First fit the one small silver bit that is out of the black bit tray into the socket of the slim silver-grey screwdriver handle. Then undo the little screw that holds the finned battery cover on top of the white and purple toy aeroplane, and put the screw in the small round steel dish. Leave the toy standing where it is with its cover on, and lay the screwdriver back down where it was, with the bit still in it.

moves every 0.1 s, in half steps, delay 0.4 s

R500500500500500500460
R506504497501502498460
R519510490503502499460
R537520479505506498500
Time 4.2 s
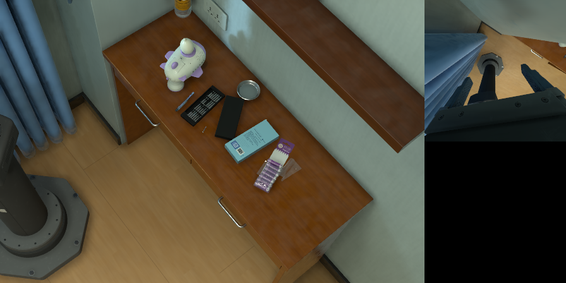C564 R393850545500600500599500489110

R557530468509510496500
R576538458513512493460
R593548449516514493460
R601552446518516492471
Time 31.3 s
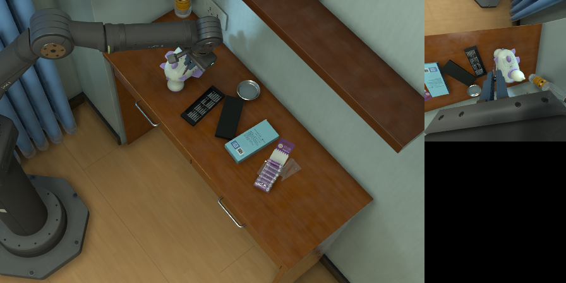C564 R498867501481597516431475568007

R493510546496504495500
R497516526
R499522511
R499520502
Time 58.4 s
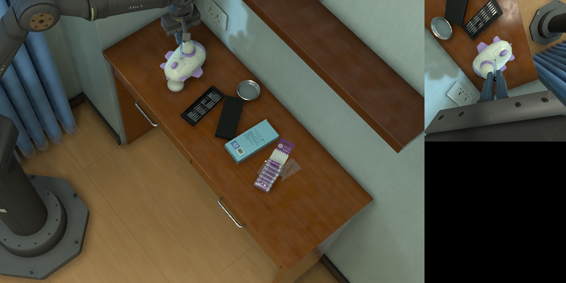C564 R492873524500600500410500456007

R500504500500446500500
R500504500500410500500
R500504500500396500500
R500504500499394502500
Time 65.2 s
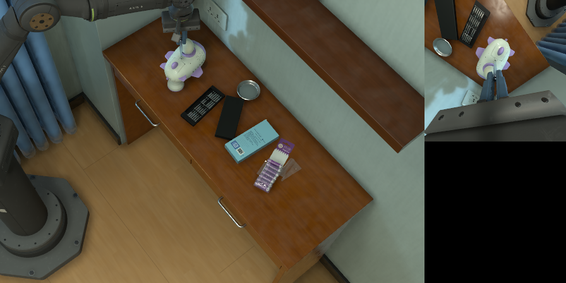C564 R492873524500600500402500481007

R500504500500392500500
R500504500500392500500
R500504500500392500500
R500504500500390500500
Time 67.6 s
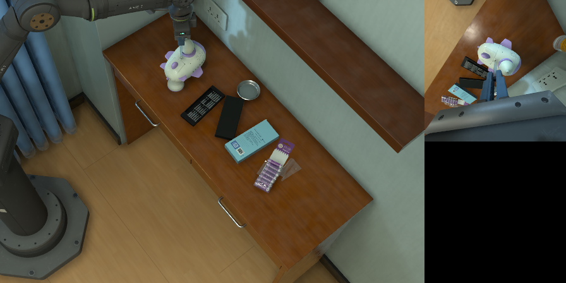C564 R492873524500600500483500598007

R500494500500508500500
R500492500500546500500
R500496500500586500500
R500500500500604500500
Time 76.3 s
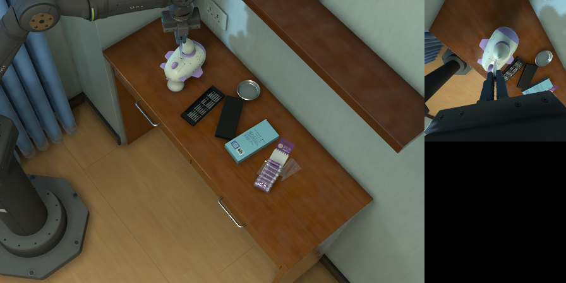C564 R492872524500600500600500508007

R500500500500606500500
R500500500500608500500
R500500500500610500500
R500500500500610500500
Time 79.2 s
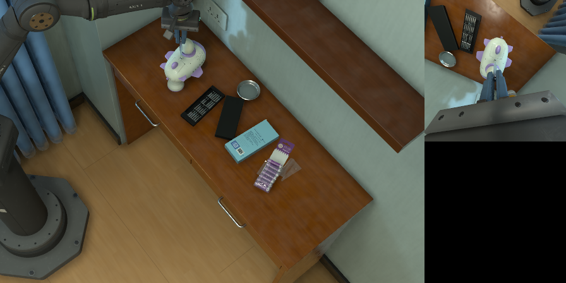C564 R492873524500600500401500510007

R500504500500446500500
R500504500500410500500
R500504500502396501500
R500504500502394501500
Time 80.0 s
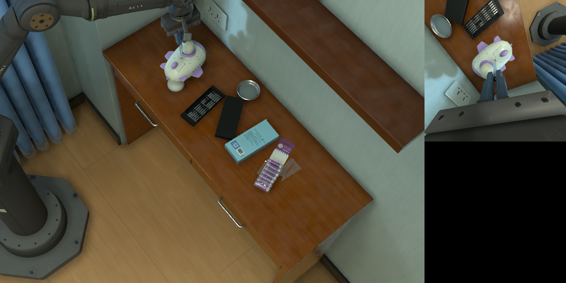C564 R492873524500600500417500444007

R500504500500394500500
R500504500500390500500
R500504500500392500500
R500504500500394500500
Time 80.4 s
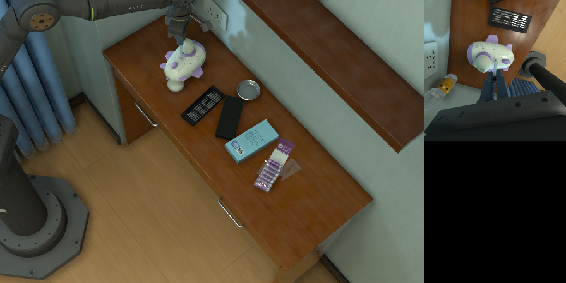C564 R492873524500600500481501402007

R500504500498392499500
R500504500498394499500
R500504500500392500500
R500504500500394500500
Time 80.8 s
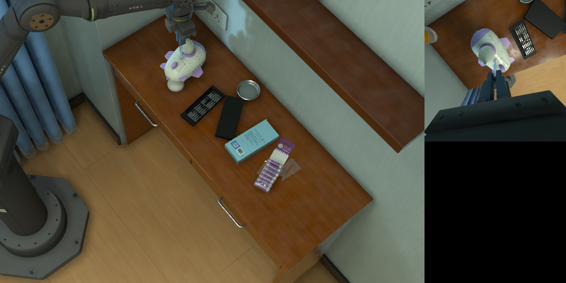C564 R492873524500600501558500419007

R500504500500394500500
R500504500500392500500
R500504500500392500500
R500504500500394500500
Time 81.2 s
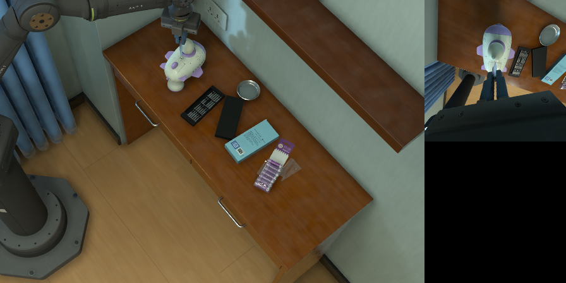C564 R492873524500600500599500484007

R500504500500392500500
R500504500500394500500
R500504500500392500500
R500504500500400500500
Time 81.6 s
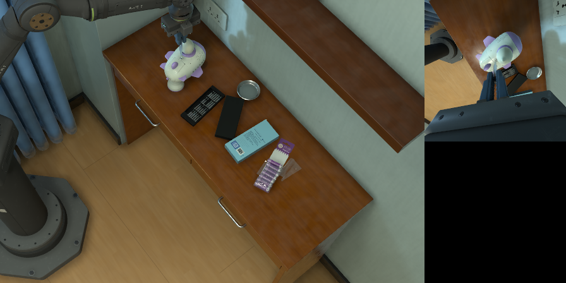C564 R492873524500600500580500560007

R500504500500438500500
R500504500500476500500
hold
hold
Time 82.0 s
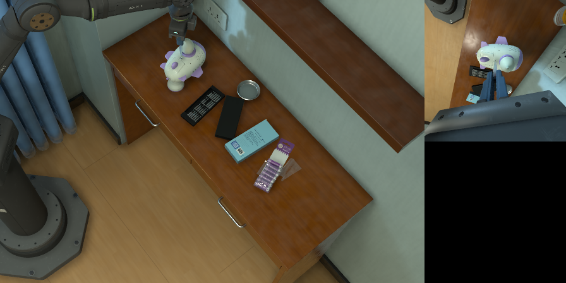C564 R492873524500600500513500599007

R500498500
R500494500500508500500
R500492500500546500500
R500496500500586500500
R500498500500606500500
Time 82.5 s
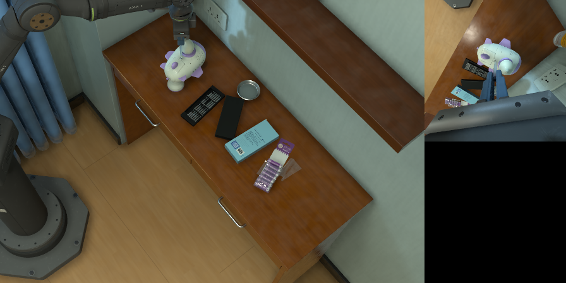C564 R492873524500600500494500600007

R500498500500610500500
R500498500500606500500
R500500500500608500500
R500500500500610500500
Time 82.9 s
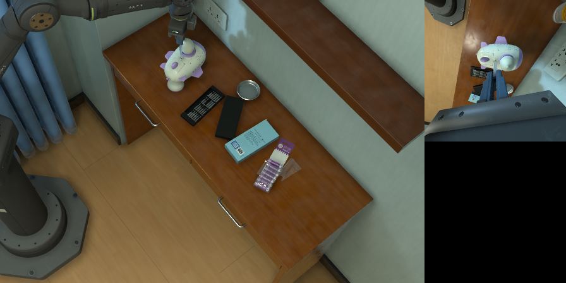C564 R492872524500600500536500593007

R500500500500608500500
R500500500500610500500
R500500500499608502500
R500500500499610502500
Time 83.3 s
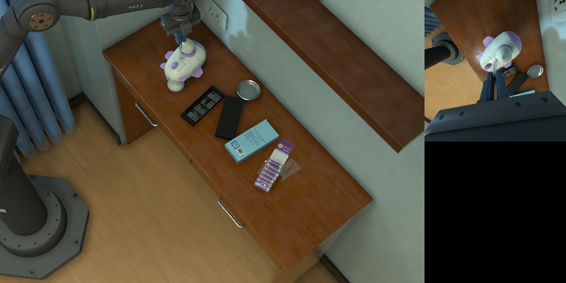C564 R492872524500600500592500539007

R500500500500608500500
R500500500498610499500
R500500500500606500500
R502500501500608500500
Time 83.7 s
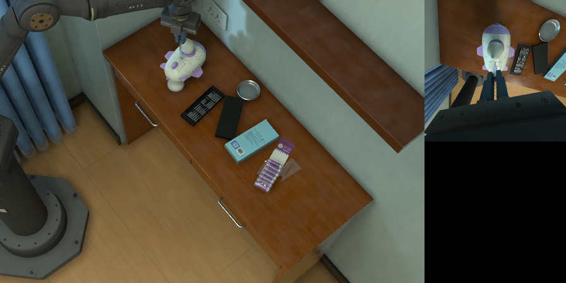C564 R492872524500600500591500459007

R500500500500610500500
R499500502500610500500
R500500500500610500500
R500500500500610500500
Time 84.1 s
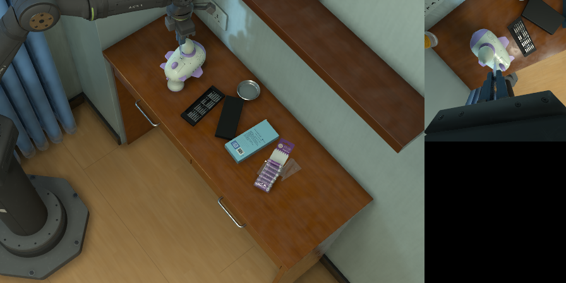C564 R492872524500600500534500406007

R500500500500608500500
R500498500500608500500
R500500500500608500500
R500500500498610499500
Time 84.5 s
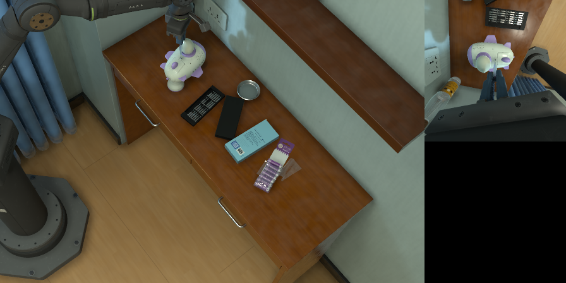C564 R492872524500600500454500411007

R500500500498602499500
R500500500500562500500
R500500500500526500500
hold
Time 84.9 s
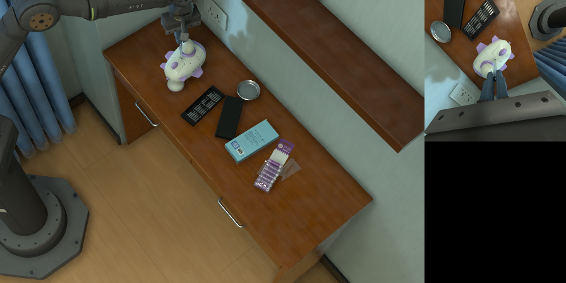C564 R492872524500600500404500472007

hold
hold
R500500500500518500500
R501500498500536500500
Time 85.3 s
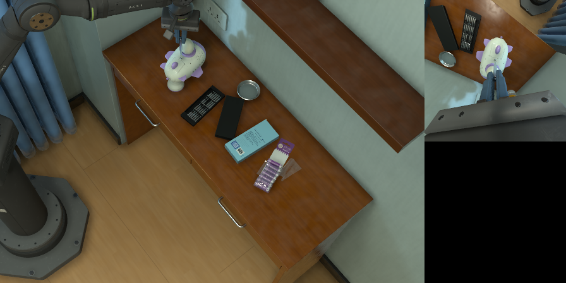C564 R492872524500600500401500510007

R501500498500528500500
hold
hold
hold
hold
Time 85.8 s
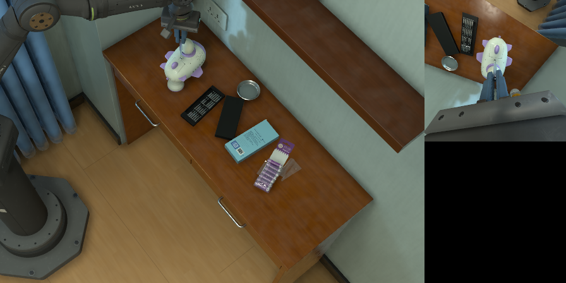C564 R492872524500600500403500523007

R500502500
R500506500
R500508500
R500506500
R500502500500492500500
R500502500500480500500
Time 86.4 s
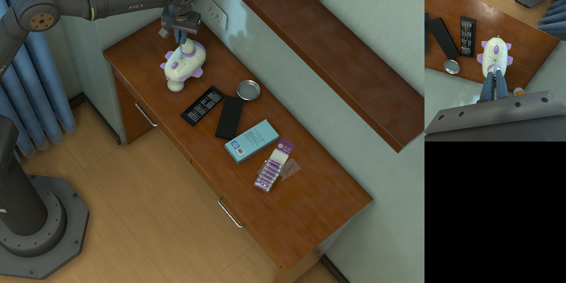C564 R492872524500600500404500527007

R500504500500446500500
R500504500500412500500
R500504500500394500500
R500504500500392500500
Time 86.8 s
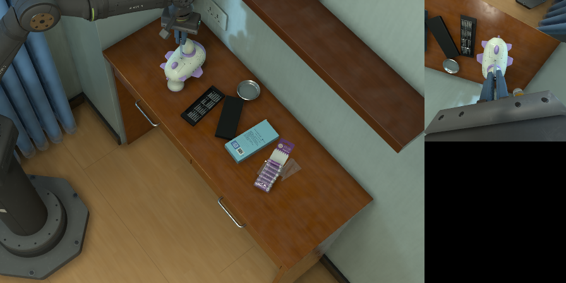C564 R492873524500600500403500523007

R500504500500392500500
R500504500499394502500
R500504500499394502500
R500504500500394500500
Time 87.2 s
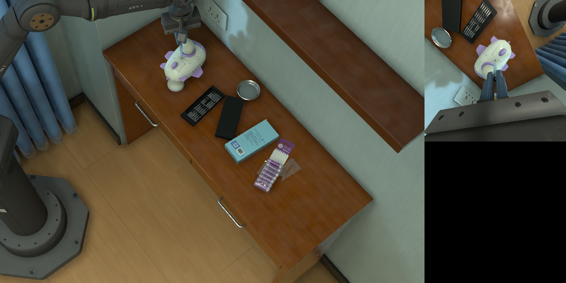C564 R492873524500600500409500459007

R498504499502392501500
R500504500500392500500
R500504500500392500500
R500504500499394502500
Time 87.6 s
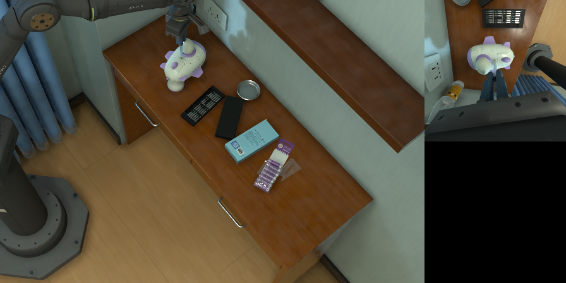C564 R492873524500600500465500406007

R500504500499392502500
R500504500500390500500
R500504500500394500500
R500504500500392500500
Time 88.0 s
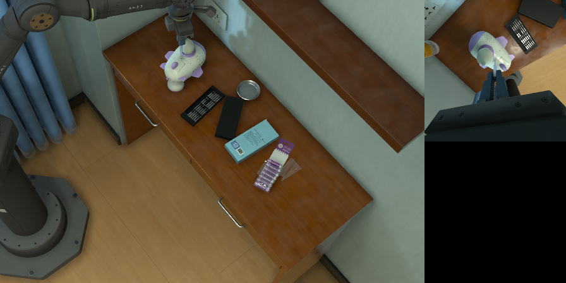C564 R492873524500600500542500409007

R500504500500390500500
R500504500500392500500
R500504500500392500500
R500504500500394500500
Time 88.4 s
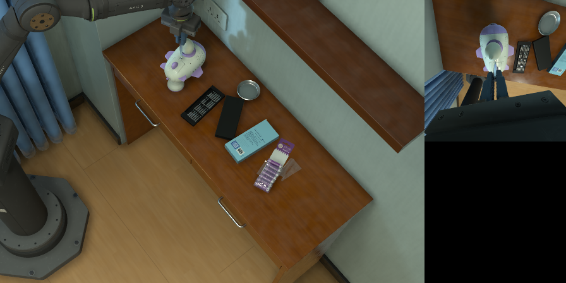C564 R492873524500600500594500467007

R500504500500394500500
R500504500500392500500
R500504500500394500500
R500504500500398500500
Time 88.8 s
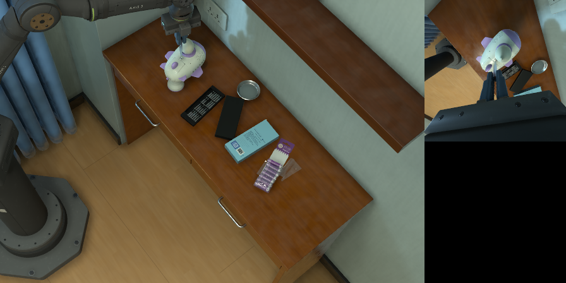C564 R492873524500600500589500545007

R500504500500438500500
hold
R500504500500496500500
hold
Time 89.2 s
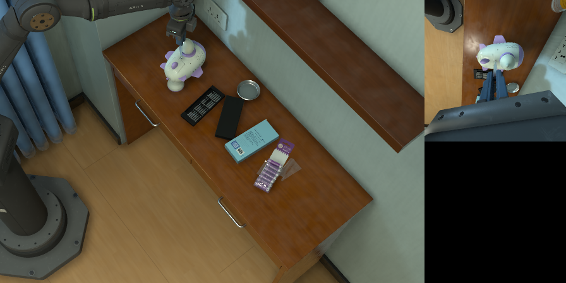C564 R492873524500600500530500595007

hold
R500498500
R500494500500508500500
R500492500501546498500
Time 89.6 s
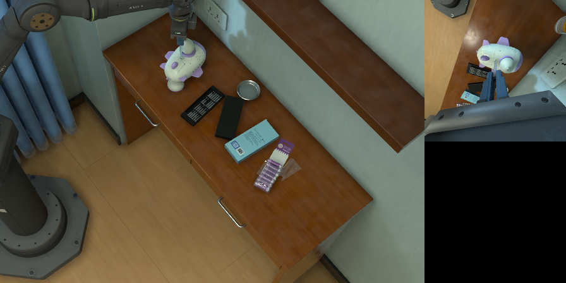C564 R492873524500600500511500599007

R502496501501586498500
R500498500500606500500
R500500500500608500500
R500498500500608500500
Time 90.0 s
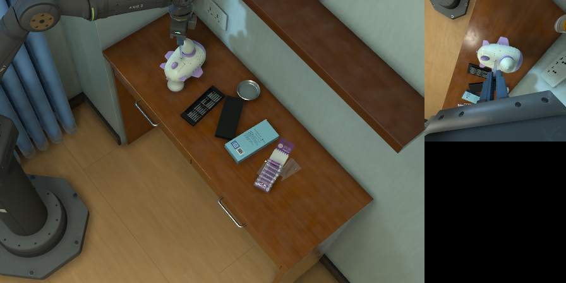C564 R492872524500600500517500598007

R500500500500606500500
R500500500500610500500
R500500500500610500500
R500500500500608500500
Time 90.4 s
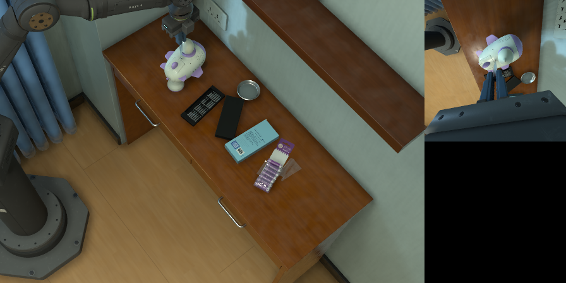C564 R492872524500600500581500558007

R500500500500610500500
R500500500500608500500
R500500500500610500500
R500500500500608500500
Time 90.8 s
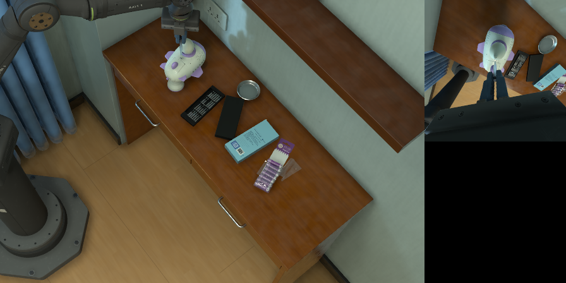C564 R492872524500600500598500481007

R500500500500610500500
R500500500500610500500
R500500500500610500500
R500500500500606500500
